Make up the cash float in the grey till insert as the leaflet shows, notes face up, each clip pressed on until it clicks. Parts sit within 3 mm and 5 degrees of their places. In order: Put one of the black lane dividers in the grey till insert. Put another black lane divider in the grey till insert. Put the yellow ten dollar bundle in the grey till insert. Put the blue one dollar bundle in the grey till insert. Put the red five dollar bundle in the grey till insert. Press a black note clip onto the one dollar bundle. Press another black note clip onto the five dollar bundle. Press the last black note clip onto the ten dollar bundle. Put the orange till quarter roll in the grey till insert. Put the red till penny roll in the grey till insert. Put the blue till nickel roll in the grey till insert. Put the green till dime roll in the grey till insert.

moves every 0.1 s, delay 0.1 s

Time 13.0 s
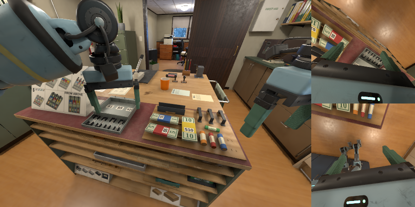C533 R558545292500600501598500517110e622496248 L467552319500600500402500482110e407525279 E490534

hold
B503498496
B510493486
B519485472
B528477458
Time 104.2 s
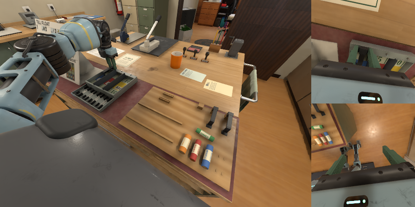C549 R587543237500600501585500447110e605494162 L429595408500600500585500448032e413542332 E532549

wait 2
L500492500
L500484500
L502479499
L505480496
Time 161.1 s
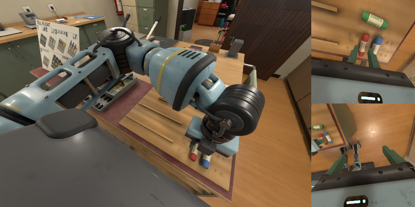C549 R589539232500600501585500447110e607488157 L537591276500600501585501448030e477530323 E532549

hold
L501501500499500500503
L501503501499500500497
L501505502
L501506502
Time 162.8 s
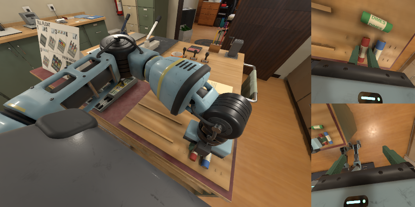C549 R589539232500600501585500447110e608488157 L537597276501600500585499447020e477534324 E532549

hold
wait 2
L500493500
L500486500e499488499
L500479500
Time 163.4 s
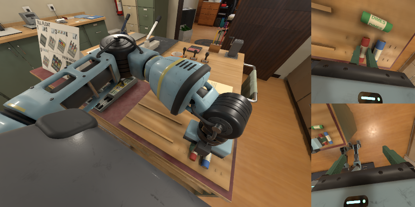C549 R589539232500600501585500447110e608488157 L537596276501600500585499447019e477534324 E532549

L498475502
L489480506
L480488511
L474495515
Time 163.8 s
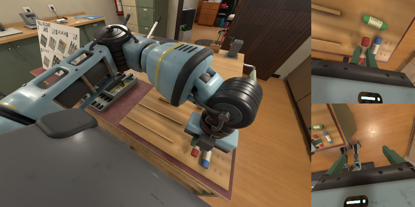C549 R589542234500600501585500448110e607492159 L534591279501600500585499447019e472532325 E532549

L470499517500499501500
L469501517
L469501517
L470500518
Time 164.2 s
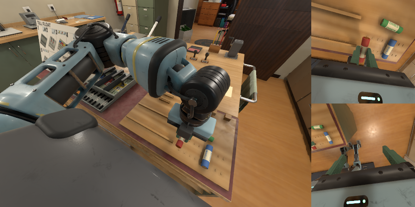C549 R589542234500600501585500448110e607492159 L522590286500600500586499448019e458532330 E532549

L470499518
L470499517
L470499517e461500501
L469499517
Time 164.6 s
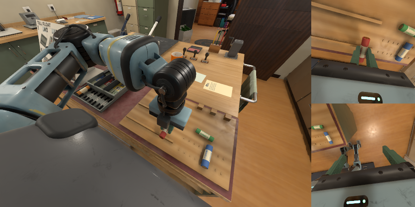C549 R589542234500600501585500448110e607492159 L509590293500600500586499448019e442533332 E532549

L469499517
L470500517
L470500517
L470500517
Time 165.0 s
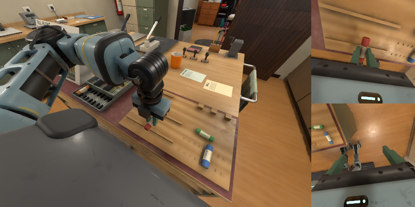C549 R589538232500600501585500447110e608488157 L497586299500600500585500447019e426531330 E532549

L470500518e461502489
L470499518
L470499518
L470499518
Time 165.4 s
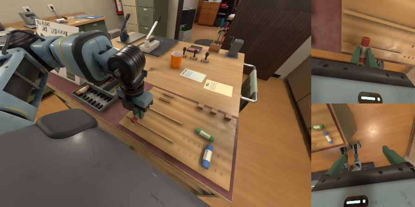C549 R589538231500600501585500447110e608488156 L484586307500600500585500447019e408533325 E532549

L470500518
L470500517
L469500517
L469500517
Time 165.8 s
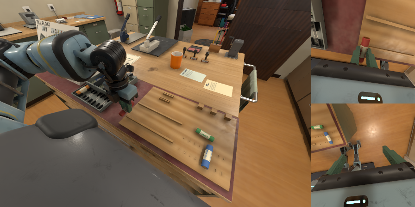C549 R589538231500600501585500447110e608488156 L470586315500600500585500447019e393536317 E532549

L469500517
L470499517
L470499517
L470500517
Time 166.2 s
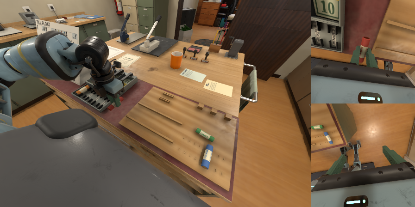C549 R589538231500600501585500447110e608488156 L457586322500600500585500447019e382539307 E532549

L470500517
L470501518
L472503517
L477509514
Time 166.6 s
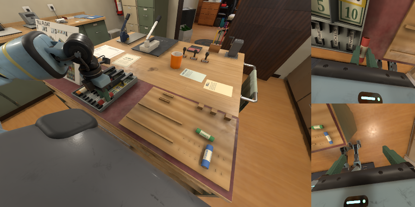C549 R589538231500600501585500447110e608488156 L444586330500600500585500447019e374540298 E532549

L483515510
L490517506
L495514503
L498508501
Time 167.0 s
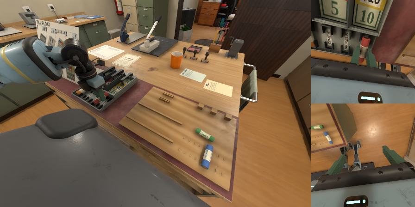C549 R589538231500600501585500447110e608488156 L436592335500600500585500447019e371541294 E532549

hold
L500500500
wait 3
L500500500
hold
L500501500
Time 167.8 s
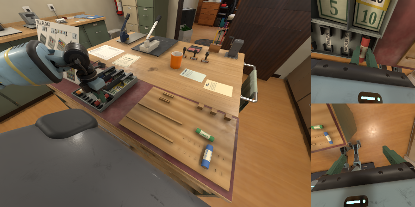C549 R589538231500600501585500447110e607488157 L436594335500600500585500447019e371541293 E532549

L500501500
L500501500
L500501500
L500502500
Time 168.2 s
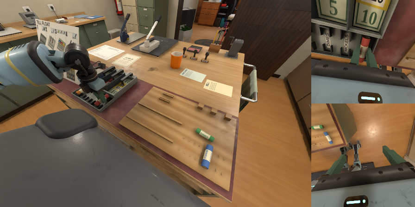C549 R589538231500600501585500447110e607488156 L436595335500600500585500447019e371541293 E532549

hold
L500501500
L500501500
L500502500
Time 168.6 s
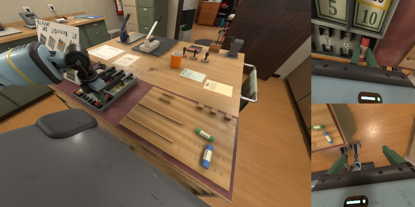C549 R589538231500600501585500447110e607488156 L436595335500600500585500447019e371541293 E532549

hold
L500501500
L500501500
L500502500
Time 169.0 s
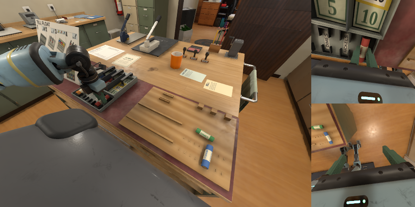C549 R589538231500600501585500447110e607488156 L436596335500600500585500447019e371542293 E532549

hold
L500501499
L500501499
L500502500
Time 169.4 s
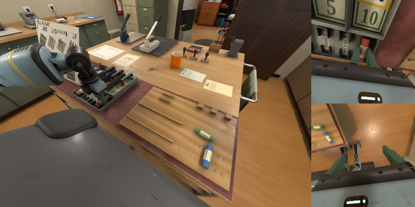C549 R589538231500600501585500447110e607488156 L436597335500600500585500447019e371542293 E532549

hold
L500501500
hold
L500501500
